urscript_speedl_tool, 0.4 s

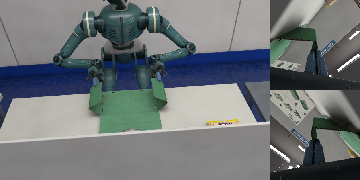R -276 1038 1237, 6 2 -100, 49 87 4, 2. L 98 1037 1265, 7 0 -100, 49 -87 3, 2. Base. Camera 1123, -3 66 75, 100 4 0

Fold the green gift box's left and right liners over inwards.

speedl(in_tool([-0.033, 0.059, 0.036, 0.01, 0.00, -1.61]), a=5) # right
rq_move(255) # right
speedl(in_tool([-0.031, -0.056, 0.036, 0.00, 0.01, 1.61]), a=5) # left
rq_move(254) # left
set_base([0.000, 0.000, 0.000])
